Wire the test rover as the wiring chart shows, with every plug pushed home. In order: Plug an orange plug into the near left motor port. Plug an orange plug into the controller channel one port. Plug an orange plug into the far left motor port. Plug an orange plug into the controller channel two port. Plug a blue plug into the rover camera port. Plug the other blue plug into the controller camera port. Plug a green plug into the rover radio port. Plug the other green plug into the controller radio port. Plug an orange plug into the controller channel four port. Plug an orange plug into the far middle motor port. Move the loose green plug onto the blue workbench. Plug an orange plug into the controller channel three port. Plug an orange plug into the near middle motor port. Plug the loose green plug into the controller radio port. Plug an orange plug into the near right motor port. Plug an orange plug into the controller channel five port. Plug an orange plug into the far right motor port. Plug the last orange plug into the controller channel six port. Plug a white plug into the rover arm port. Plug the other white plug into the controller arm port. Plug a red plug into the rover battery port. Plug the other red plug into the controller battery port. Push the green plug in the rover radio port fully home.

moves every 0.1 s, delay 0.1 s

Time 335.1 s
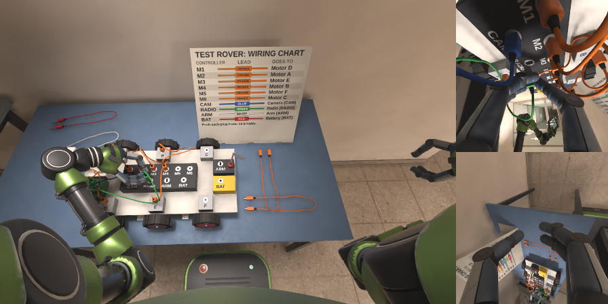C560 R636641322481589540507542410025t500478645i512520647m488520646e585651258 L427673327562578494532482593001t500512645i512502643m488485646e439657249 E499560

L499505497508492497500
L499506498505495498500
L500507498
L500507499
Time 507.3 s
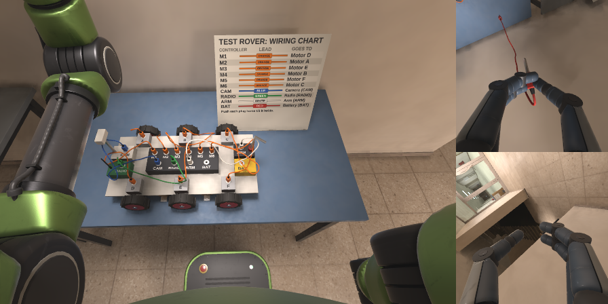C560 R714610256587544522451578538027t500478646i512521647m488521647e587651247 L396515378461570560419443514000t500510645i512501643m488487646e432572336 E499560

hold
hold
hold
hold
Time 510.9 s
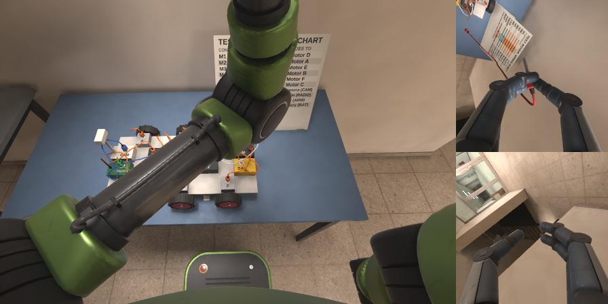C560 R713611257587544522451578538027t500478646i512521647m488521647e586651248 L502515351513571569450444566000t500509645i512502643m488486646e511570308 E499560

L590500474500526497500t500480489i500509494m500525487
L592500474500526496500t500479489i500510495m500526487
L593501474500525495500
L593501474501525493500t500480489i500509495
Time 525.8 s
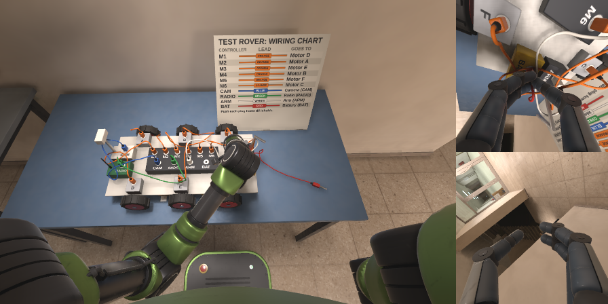C560 R713611257587544522451578538027t500478646i512521647m488521647e587651248 L511674343519595524461485591000t500508645i512498645m488493648e453656255 E499560

Lt500480489i500512493m500520490
L499510500
hold
hold
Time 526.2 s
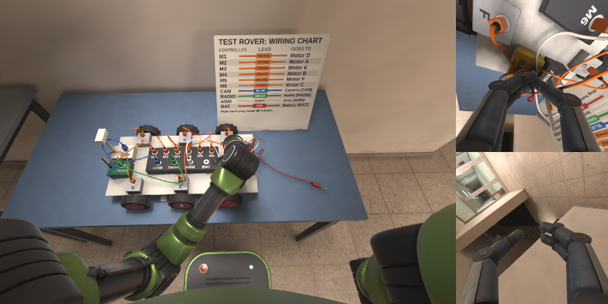C560 R713611257587544522451578538027t500478646i512521647m488521647e587651249 L511675344519595525461484591000t500508644i512500644m488492648e453656255 E499560

hold
Lt500475486i500513493m500525487
Lt500474484i500514492m500526486
Li500514492m500527486
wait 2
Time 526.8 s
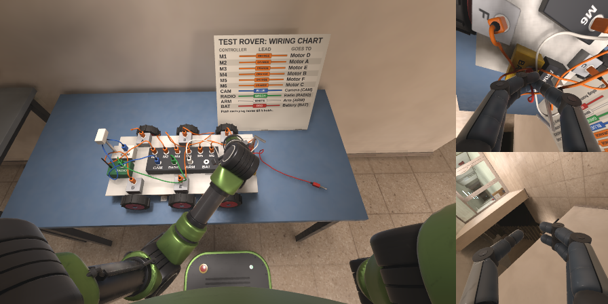C560 R713611257587544522451578538027t500478646i512521647m488521647e587651248 L511675344519595525461484591000t500507644i512503643m488492648e453656255 E499560

L498509500
L498510500
hold
hold
L498511499
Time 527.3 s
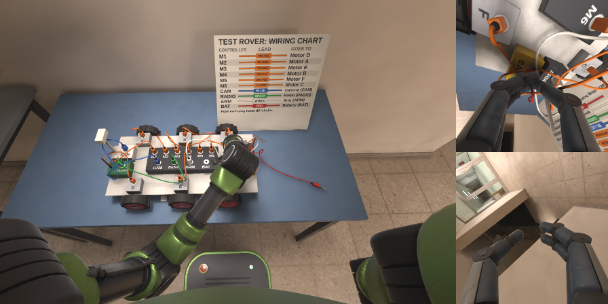C560 R713611257587544522451578538027t500478646i512521647m488521647e587651249 L511675344520595525461484591000t500507644i512503643m488492648e453656255 E499560

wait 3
L499505499
L499500499t500475486i500512493m500526487
L499499499t500483491i500505497m500518491
L499499499t500499498i500490501m500502496
Lt500511501i500480503m500491498
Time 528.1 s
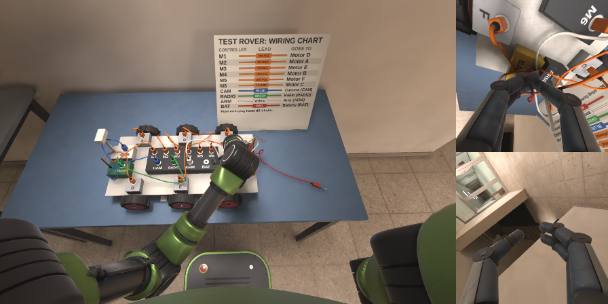C560 R713611257587544522450578538027t500478646i512521647m488521647e587651248 L511674343519595524461485591000t500507644i512502643m488492648e453656255 E499560

Lt500513502i500481503m500489499
Lt500514502m500488500
Lt500506501m500494501
Lm500499500
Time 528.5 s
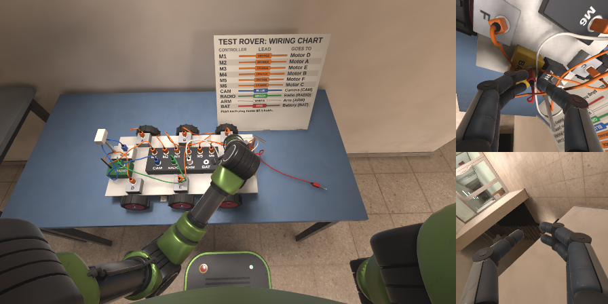C560 R713610257587544522451578538027t500478646i512521647m488521647e587651248 L511674343518595524461485591018t500519645i512484646m488483646e453656255 E499560

L499500500501500499500t500501500i500497500m500499500
L498501499503499495500t500501500
L497503497506498490500m500499500
L496505496509498485500
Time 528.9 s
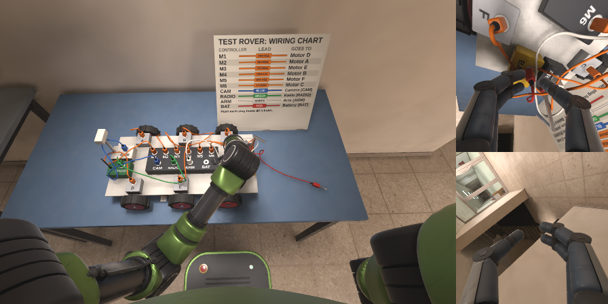C560 R713611257587544522451578538027t500478646i512521647m488521647e587651248 L511675343519595525461484591024t500521645i512481646m488480646e452656254 E499560

L496507496511497483500
L497509496510497483500t500499500
L498509497509498486500
L498508498506499490500
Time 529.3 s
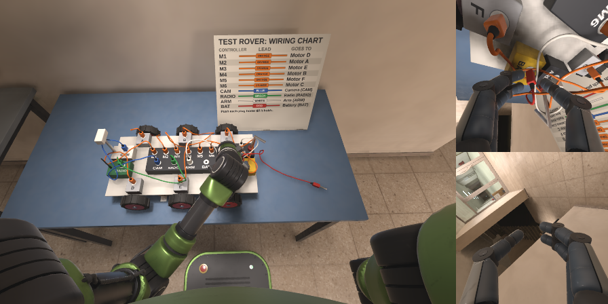C560 R713610257587544522451578538027t500478646i512521647m488521647e587651248 L510676343534587535455482588025t500522645i512480646m488480646e445657246 E499560

L498506499
L499503499
hold
hold
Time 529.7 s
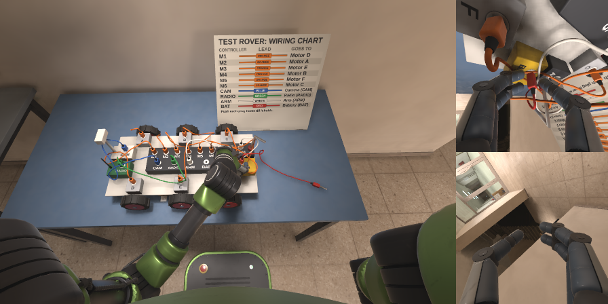C560 R713611257587544522450578538027t500478646i512521647m488521647e587651248 L510679343541582539453482586024t500521645i512480646m488480646e441657242 E499560

hold
Lt500495500i500504500m500504500
hold
Lt500495500i500504500m500504500
Lt500495500i500504500m500504500
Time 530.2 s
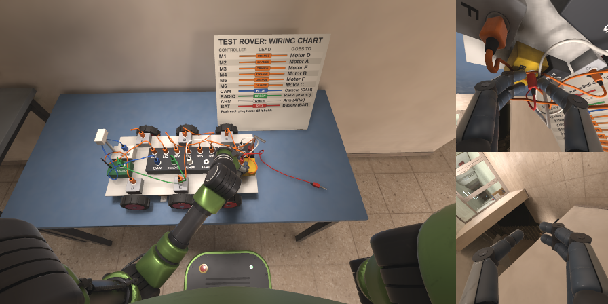C560 R713611257587544522451578538027t500478646i512521647m488521647e587651248 L510679343541582539453482586016t500516645i512483646m488483646e441657242 E499560

Lt500495500i500504500m500504500
Lt500499500i500504500m500504500
Lt500501500i500505500m500504500
Li500505500m500504500
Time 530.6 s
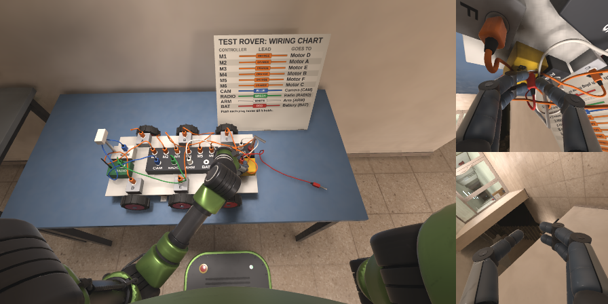C560 R713611257587544522451578538027t500478646i512521647m488521647e587651248 L510679343541582540453482586010t500515646i512488646m488487647e441657242 E499560

Li500505500m500505500
Li500505500m500499500
Li500505500m500499500
Lt500494498i500503499m500505498
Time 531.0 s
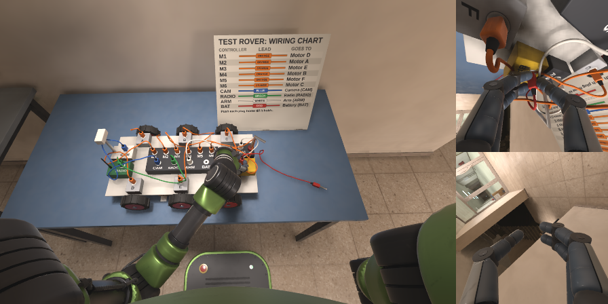C560 R713611257587544522450578538027t500478646i512521647m488521647e587651248 L510679343541582539453482586008t500516646i512493647m488488647e441657242 E499560

Lt500484493i500509495m500513495
Lt500480490i500512493m500517493
hold
Lt500482491m500517493
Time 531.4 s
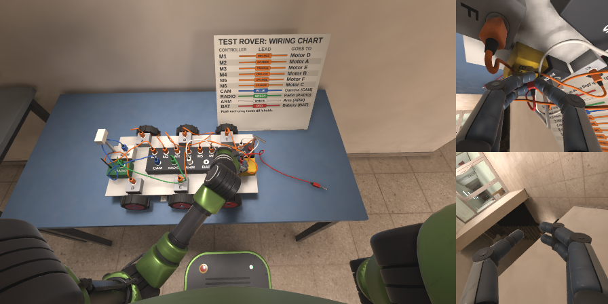C560 R713611257587544522451578538027t500478646i512521647m488521647e587651248 L510679342541582539453482586001t500512644i512498644m488489646e441657242 E499560

L499497499
L500495499
L500493499
L500490499t500480490i500509495m500519491
L500488499t500478488i500509495m500521489
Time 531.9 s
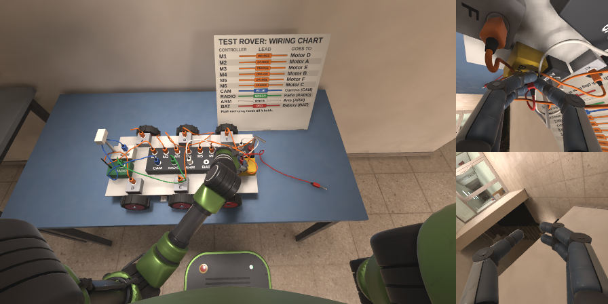C560 R713611257587544522451578538027t500478646i512521647m488521647e587651248 L510678342540583539453482586000t500511644i512501642m488489647e441657242 E499560

L500485499t500477487i500508495m500523488
L500484498i500508496m500524488
L500484498
L499488498t500482490i500509496
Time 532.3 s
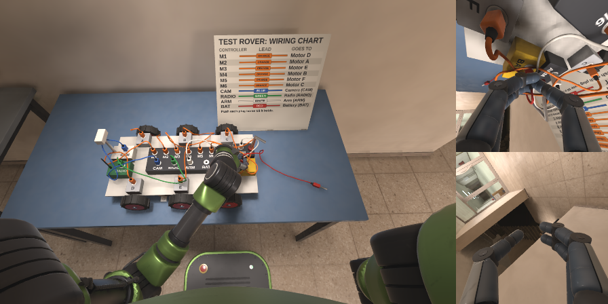C560 R713610257587544522451578538027t500478646i512521647m488521647e587651248 L510675343541582540453482586000t500506642i512503641m488492646e442657242 E499560

L499487499i500510495m500517491
L499488499
L499489499i500511495
Lt500485491i500510495m500514492
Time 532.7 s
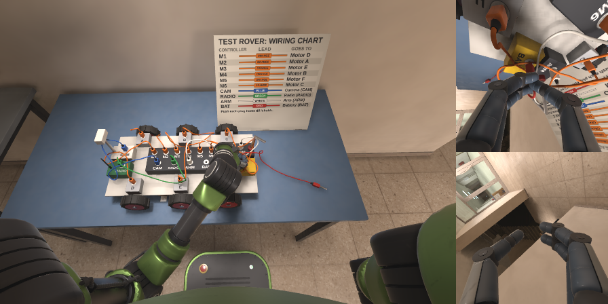C560 R713611257587544522451578538027t500478646i512521647m488521647e587651248 L510672342541583539453482586000t500504641i512502642m488497644e443657243 E499560

Lt500488494i500508497m500512494
Lt500491496i500505498m500509496
Lt500495498i500502500m500506497
Lt500498500i500500501m500503499
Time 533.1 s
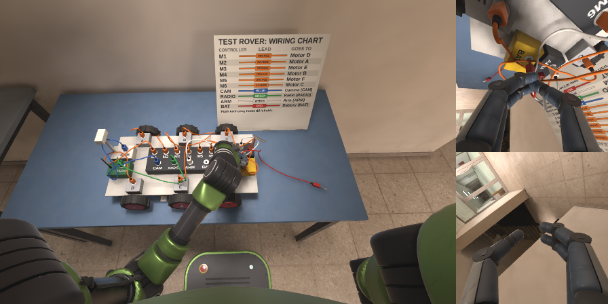C560 R713611257587544522451578538027t500478646i512521647m488521647e587651248 L510670343541582540453482586000t500504642i512501643m488497645e443657244 E499560

Lm500503498
Lt500496499i500502500m500504498
Lt500494497i500503499m500506497
Lt500493497i500504499
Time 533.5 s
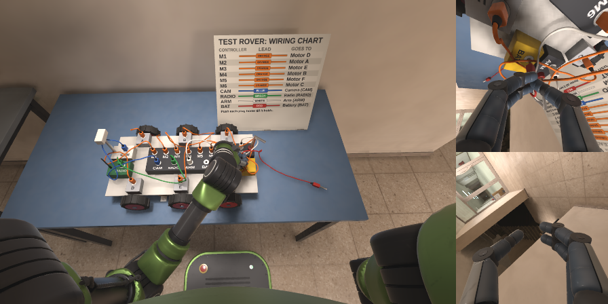C560 R713611257587544522451578538027t500478646i512521647m488521647e587651248 L510670343541582539453482586000t500505643i512500644m488497645e443657244 E499560

hold
Lt500499499i500498501m500501499
Lt500509501i500487502m500491500
Lt500516503i500480503m500483501
Lt500517503i500481503m500483502
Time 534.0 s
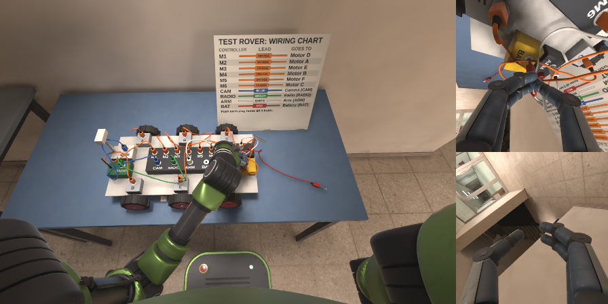C560 R713611257587544522451578538027t500478646i512521647m488521647e587651248 L510670342541582539453482586000t500506643i512498644m488495645e443657244 E499560

Li500488501m500489501
Lt500505500
Lt500501500
L499500499500499500500
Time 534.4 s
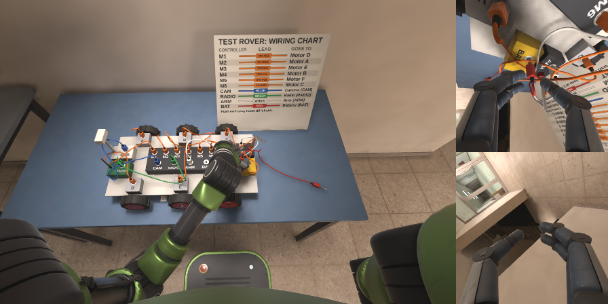C560 R713611257587544522451578538027t500478646i512521647m488521647e587651248 L510670343541582540453482586026t500523645i512480646m488479647e443657244 E499560

L500501499501497499500
L500503499502494498500
L500507498503491497500
L500510498503490497500
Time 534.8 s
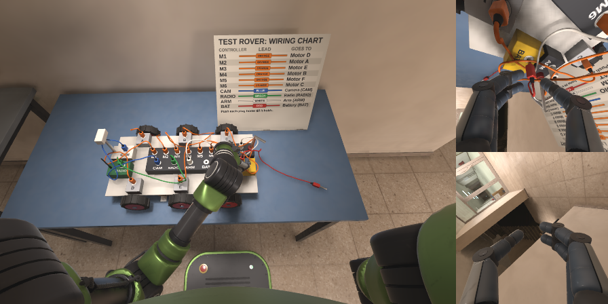C560 R713611257587544522451578538027t500478646i512521647m488521647e587651248 L510671343540581542449481584026t500522646i512479646m488479646e443657243 E499560

L499512498503490497500
L499512498503492498500
L499511498
L499508499501497499500
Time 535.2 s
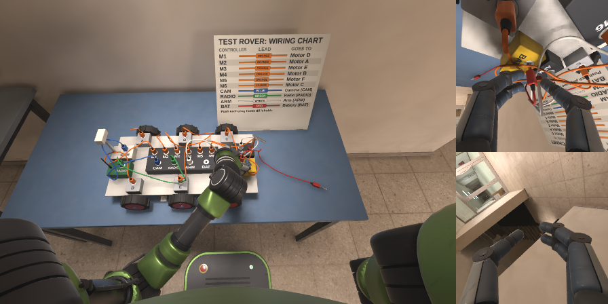C560 R713611257587544522451578538027t500478646i512521647m488521647e587651248 L510674342538579549441480578026t500522646i512479646m488479646e441657242 E499560

hold
hold
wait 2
Lt500495500i500505500m500505500
hold
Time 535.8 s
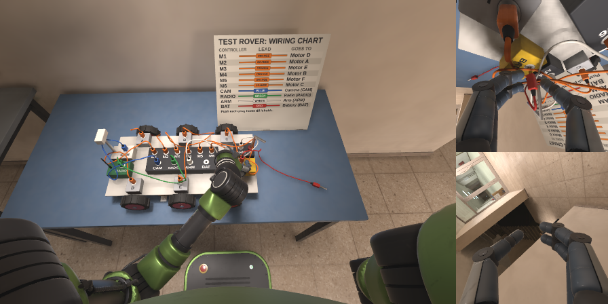C560 R713611257587544522451578538027t500478646i512521647m488521647e587651248 L510676342537578550439480577026t500522646i512479646m488479646e441657242 E499560

Lt500495500
Lt500495500i500505500m500505500
Lt500495500i500505500m500505500
Lt500495500i500505500m500505500
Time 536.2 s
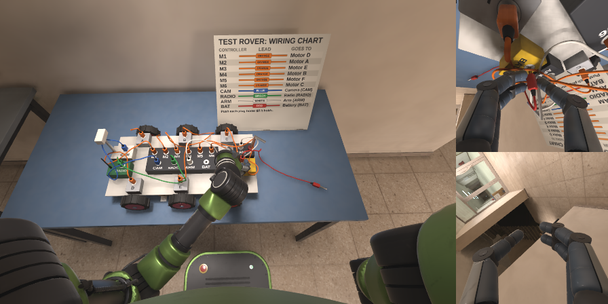C560 R713611257587544522451578538027t500478646i512521647m488521647e587651248 L510676342537578550439480577012t500515646i512486647m488486647e441657242 E499560

Lt500495500i500505500m500505500
Lt500499500i500505500m500501500
Lt500500499i500505500
Li500505500m500500499
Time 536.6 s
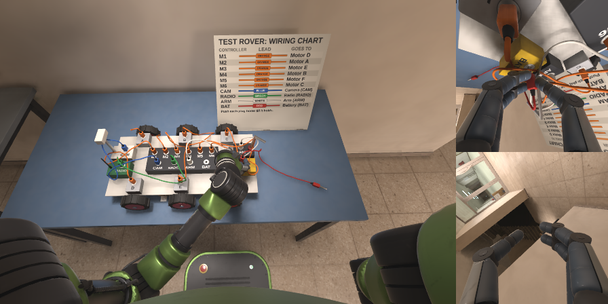C560 R713611257587544522451578538027t500478646i512521647m488521647e587651248 L510676342537578550439480577008t500514646i512491647m488487647e441657242 E499560

Li500505500
Li500505500
Li500506500
Li500502499m500501500
